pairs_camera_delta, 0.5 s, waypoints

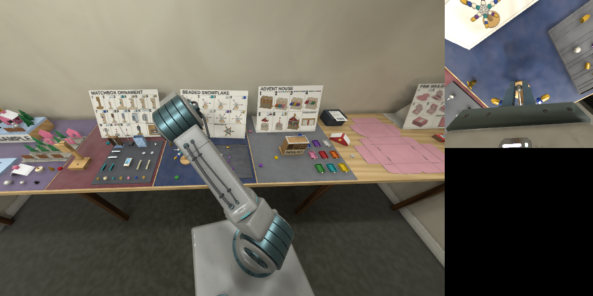R -183 -40 851, 0 66 75, 88 35 -31, 14. Base. Camera 712, 0 -66 -75

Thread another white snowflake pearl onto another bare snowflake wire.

position x=-13 y=+17 z=-15 grip=-3 | base forward=+0 left=+0 turn_left=+0.0
